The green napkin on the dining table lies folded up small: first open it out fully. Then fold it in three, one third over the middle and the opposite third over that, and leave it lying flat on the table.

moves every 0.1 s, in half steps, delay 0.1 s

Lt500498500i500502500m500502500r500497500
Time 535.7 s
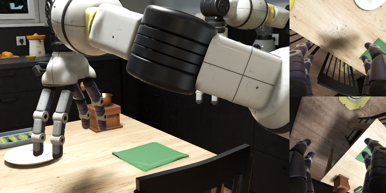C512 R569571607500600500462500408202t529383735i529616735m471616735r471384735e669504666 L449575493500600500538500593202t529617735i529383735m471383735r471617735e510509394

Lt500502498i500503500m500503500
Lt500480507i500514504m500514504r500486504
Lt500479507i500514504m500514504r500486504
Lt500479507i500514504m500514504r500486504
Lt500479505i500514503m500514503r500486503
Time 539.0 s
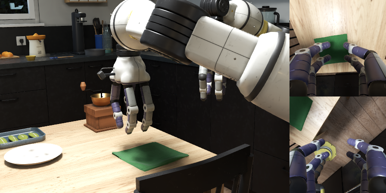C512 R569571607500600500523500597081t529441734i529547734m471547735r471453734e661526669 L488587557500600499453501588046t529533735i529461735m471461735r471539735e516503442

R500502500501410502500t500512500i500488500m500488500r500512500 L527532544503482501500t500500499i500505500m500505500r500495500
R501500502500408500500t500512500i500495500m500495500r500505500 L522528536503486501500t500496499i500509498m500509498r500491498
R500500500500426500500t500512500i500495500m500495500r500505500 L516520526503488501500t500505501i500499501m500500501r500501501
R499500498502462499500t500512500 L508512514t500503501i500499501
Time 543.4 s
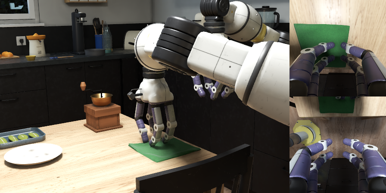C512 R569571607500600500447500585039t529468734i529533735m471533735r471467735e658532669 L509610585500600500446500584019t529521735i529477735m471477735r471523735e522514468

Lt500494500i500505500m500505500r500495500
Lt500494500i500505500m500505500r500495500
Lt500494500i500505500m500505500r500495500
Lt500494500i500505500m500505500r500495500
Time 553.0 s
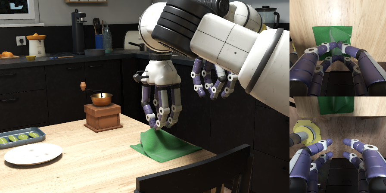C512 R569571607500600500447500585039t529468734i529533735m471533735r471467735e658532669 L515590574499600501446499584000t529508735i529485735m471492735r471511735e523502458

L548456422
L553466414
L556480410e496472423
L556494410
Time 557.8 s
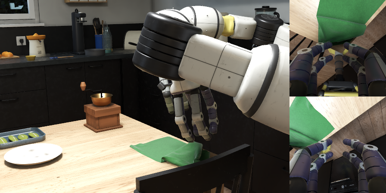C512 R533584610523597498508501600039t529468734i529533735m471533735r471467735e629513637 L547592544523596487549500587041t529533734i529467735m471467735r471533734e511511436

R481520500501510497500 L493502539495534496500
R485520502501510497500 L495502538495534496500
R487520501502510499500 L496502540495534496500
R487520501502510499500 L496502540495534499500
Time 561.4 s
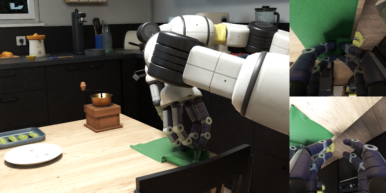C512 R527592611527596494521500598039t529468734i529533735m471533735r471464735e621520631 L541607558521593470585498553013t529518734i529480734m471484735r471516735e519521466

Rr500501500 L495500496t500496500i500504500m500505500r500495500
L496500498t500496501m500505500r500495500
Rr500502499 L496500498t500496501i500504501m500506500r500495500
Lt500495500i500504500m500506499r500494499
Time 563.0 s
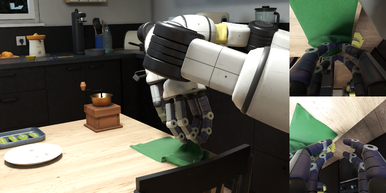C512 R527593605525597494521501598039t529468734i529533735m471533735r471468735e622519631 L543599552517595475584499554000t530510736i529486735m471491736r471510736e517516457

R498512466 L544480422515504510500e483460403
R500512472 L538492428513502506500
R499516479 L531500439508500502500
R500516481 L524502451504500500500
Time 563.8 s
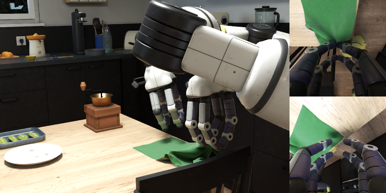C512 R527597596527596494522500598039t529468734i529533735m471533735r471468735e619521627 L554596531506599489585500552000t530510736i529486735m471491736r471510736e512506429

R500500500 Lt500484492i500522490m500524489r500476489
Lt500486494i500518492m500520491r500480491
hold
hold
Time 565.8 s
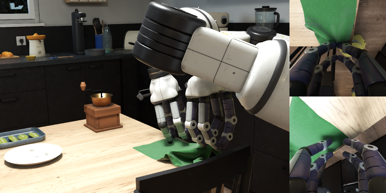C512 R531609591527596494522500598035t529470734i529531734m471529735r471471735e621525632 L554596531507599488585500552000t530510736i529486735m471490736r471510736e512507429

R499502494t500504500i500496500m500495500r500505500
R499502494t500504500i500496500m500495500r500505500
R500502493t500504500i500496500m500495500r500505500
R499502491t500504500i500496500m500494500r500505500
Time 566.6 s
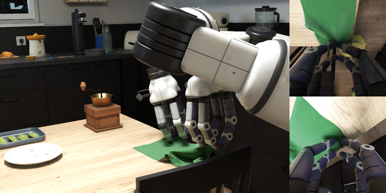C512 R530608588527596494522500598018t529480735i529523735m471518735r471481735e620525631 L554596531507599488585500552000t530510736i529486735m471490736r471510736e512507429

R500502493t500505500i500494500m500494500r500505500
R499502494t500505500i500495500m500494500r500505500
R499502494t500505500i500495500m500494500r500505500
R499502494t500505500i500495500m500494500r500505500
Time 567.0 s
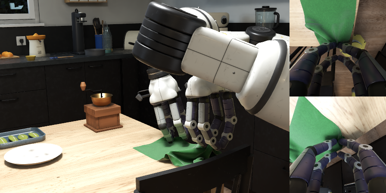C512 R530608587527596494522500598005t529486735i529517735m471511735r471487735e619525630 L554596531507599488585500552000t530510736i529486735m471490736r471510736e512507429

Rt500505500i500495500m500494499r500506499
Rt500505500i500495500r500507499
Rt500506500i500494500r500507499
Rt500506497i500491497m500489496r500510496
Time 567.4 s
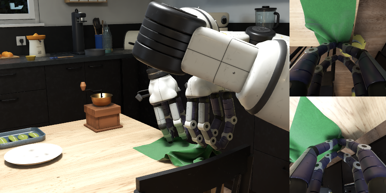C512 R530608586527596494522500598000t529490736i529515736m471510736r471488736e619525630 L554596531507599488585500552000t530510736i529486735m471490736r471510736e512507429

Rt500516492i500478490m500476489r500523489
Rt500524488i500466483m500465482r500534482
Rt500526487i500464482m500463480r500536481
hold
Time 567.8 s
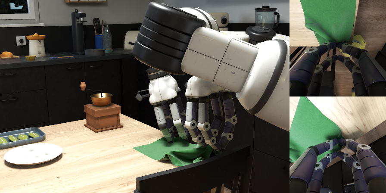C512 R530608586527596494522500598000t529490736i529514736m471509736r471490736e619525630 L554596531507599488585500552000t530510736i529486735m471490736r471510736e512507429

Rr500536481
hold
hold
R501504502
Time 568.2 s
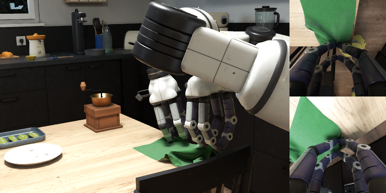C512 R530608586527596494522500598000t529490736i529514735m471509736r471490736e619525630 L554596531507599488585500552000t530510736i529486735m471490736r471510736e512507429

R501504506t500517490i500473486m500474485r500526485
R502504508t500497496i500495494m500499494r500502494
R502504508t500488498i500515498m500520498r500482498
R502502508t500478500i500520500m500523500r500478500
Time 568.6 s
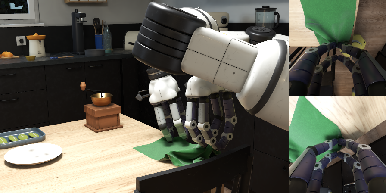C512 R530609587527596494522500598000t529488733i529513733m471510733r471489733e619525630 L554596531507599488585500552000t530510736i529486735m471490736r471510736e512507429

R501498506t500479502i500521503
R501500506t500483502i500511502
R501502506t500495500i500505501
R502502508t500500501i500504501
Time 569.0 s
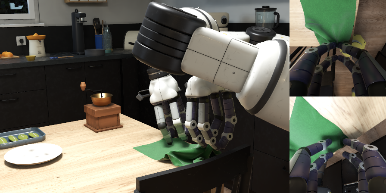C512 R531609589527596494522500598042t529465734i529532734m471532734r471468734e620525631 L554596531507599488585500552000t530510736i529486735m471490736r471510736e512507429

R501502506t500501500i500502501m500499500r500501500
R501502506t500505499i500494499m500493498r500507498
R501502506t500509497i500487496m500487496r500513496
R502502508t500507498i500490497m500490497r500509497
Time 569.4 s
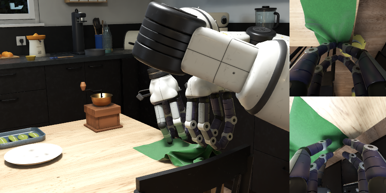C512 R531609590527596494522500598037t529467734i529530734m471528733r471471733e620525632 L554596531507599488585500552000t530510736i529486735m471490736r471510736e512507429

R501500506t500498501i500505502m500507502r500493502
hold
R500498500r500491503
R500498500i500505501
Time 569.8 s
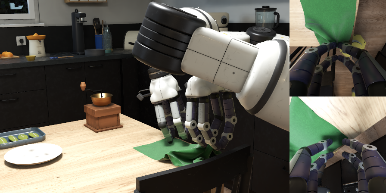C512 R531609591527596494522500598036t529468734i529530734m471531734r471469734e621525632 L554596531507599488585500552000t530510736i529486735m471490736r471510736e512507429

hold
Ri500503500
Ri500501500
hold
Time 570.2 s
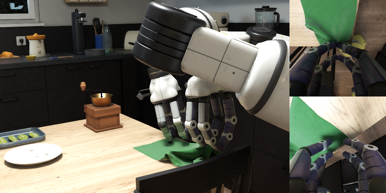C512 R531608591527596494522500598040t529468734i529533735m471532735r471467735e621525632 L554596531507599488585500552000t530510736i529486735m471490736r471510736e512507429

Ri500499500
hold
hold
hold
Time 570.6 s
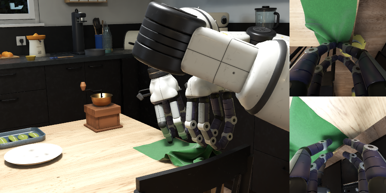C512 R531608591527596494522500598040t529467734i529533735m471532735r471467735e621525632 L554596531507599488585500552000t530510736i529486735m471490736r471510736e512507429

hold
hold
R499500498t500504500i500495500m500495500r500505500
R500500496t500505500
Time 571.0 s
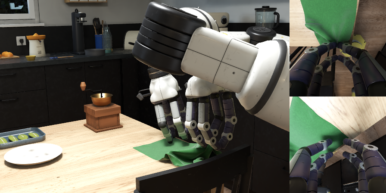C512 R531608591527596494522500598039t529468734i529533735m471532735r471468735e621525632 L554596531507599488585500552000t530510736i529486735m471490736r471510736e512507429

R499500494t500505500i500495500m500495500r500505500
R498500492t500505500i500495500m500495500r500505500
R498500492t500505500i500495500m500495500r500505500
R499500494t500505500i500495500m500495500r500505500
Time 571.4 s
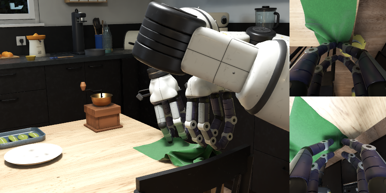C512 R531608590527596494522500598026t529474734i529526735m471526735r471474735e620525631 L554596531507599488585500552000t530510736i529486735m471490736r471510736e512507429

R500500496t500505500i500495500m500495500r500505500
R499500494t500505500i500495500m500495500r500505500
R499500494t500505500i500495500m500495500r500505500
R499500494t500505500i500495500m500495500r500505500
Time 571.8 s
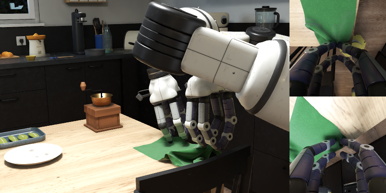C512 R530608588527596494522500598014t529481734i529520735m471520735r471480735e620525631 L554596531507599488585500552000t530510736i529486735m471490736r471510736e512507429

R499500494t500505500i500495500m500495500r500505500
R499500494t500505500i500495500m500495500r500505500
R499500494t500505500i500495500m500495500r500505500
R499500494t500505500i500495500m500495500r500506500
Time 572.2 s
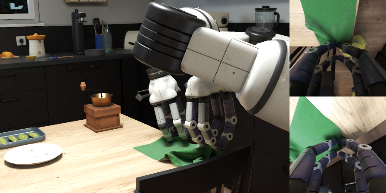C512 R530608587527596494522500598002t529487734i529515735m471514735r471486735e619525630 L554596531507599488585500552000t530510736i529486735m471490736r471510736e512507429

Rt500505500i500494500m500495500r500506500
Rt500506500i500493500m500494500r500506500
Rt500502499i500497499m500493499r500506499
Rt500508497i500489496m500490496r500510496
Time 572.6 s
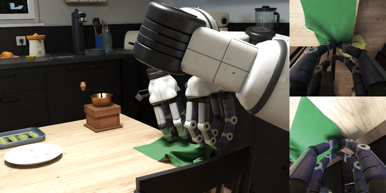C512 R530608586527596494522500598000t529489736i529514737m471511736r471489736e619525629 L554596531507599488585500552000t530510736i529486735m471490736r471510736e512507429

Rt500517492i500476489m500478489r500523489
Rt500525488i500465482m500467482r500534482
Rt500527487i500462481m500465481r500536481
hold
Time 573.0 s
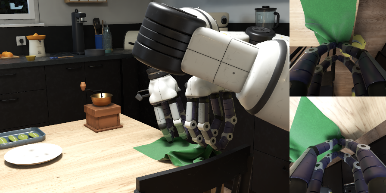C512 R530608586527596494522500598000t529489736i529514736m471510735r471491736e619525630 L554596531507599488585500552000t530510736i529486735m471490736r471510736e512507429

hold
hold
hold
hold
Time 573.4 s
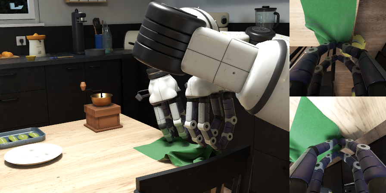C512 R530608586527596494522500598000t529490736i529514736m471510735r471491735e619525630 L554596531507599488585500552000t530510736i529486735m471490736r471510736e512507429

R502502503t500523488i500466483m500470484r500531483
R501504506t500506494i500485491m500489492r500511492
R502504508t500485498i500510497m500514498r500486498
R502504508t500479499i500521499m500523499r500478499
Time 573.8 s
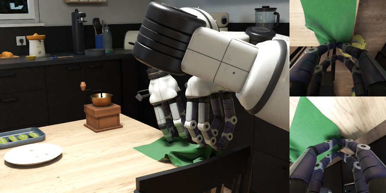C512 R530608587527596494522500598000t529488734i529513735m471510734r471490734e619525630 L554596531507599488585500552000t530510736i529486735m471490736r471510736e512507429

R502500508t500475501i500525501m500523502r500477502
R501500506t500485501i500516502
R500500507i500507501
R501500509t500501500m500502500
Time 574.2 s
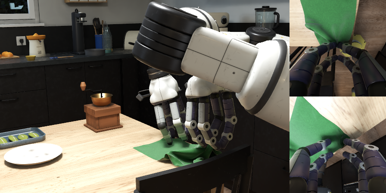C512 R531609588527596494522500598045t529463734i529534734m471533735r471467735e620525631 L554596531507599488585500552000t530510736i529486735m471490736r471510736e512507429

R502502508r500499500
R501502506t500502500
R501502506
R502502508t500501500i500501501
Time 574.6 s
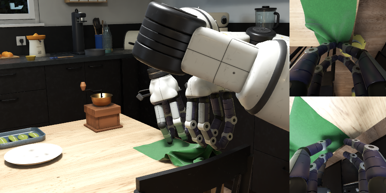C512 R531609590527596494522500598044t529465734i529535734m471534735r471466735e620525632 L554596531507599488585500552000t530510736i529486735m471490736r471510736e512507429

R502500508
R501498506i500502501
R502482508502500503500
R503464510501500506500
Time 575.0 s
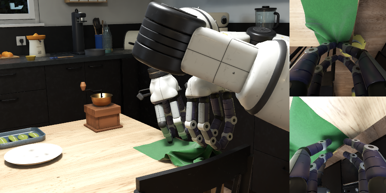C512 R531608592527596494522500598044t529466734i529535735m471534735r471466735e621525632 L554596531507599488585500552000t530510736i529486735m471490736r471510736e512507429

R505450523502500511500i500499500
R506448541503500512500e539460533
R506454557501500513500e545464540
R508460568501500513500
